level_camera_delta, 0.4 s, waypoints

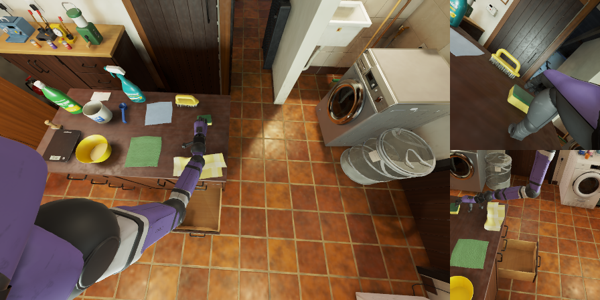R -160 838 479, -2 87 48, -4 -49 87, 83, tips 15 -1 122, 21 96 121, 4 97 123, -13 97 120, -28 96 102. Base. Camera 1476, 0 93 36, 100 0 0

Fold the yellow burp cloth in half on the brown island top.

R525473439486510500506t500497500i500504499m500503500r500503500l500502499 B500500500
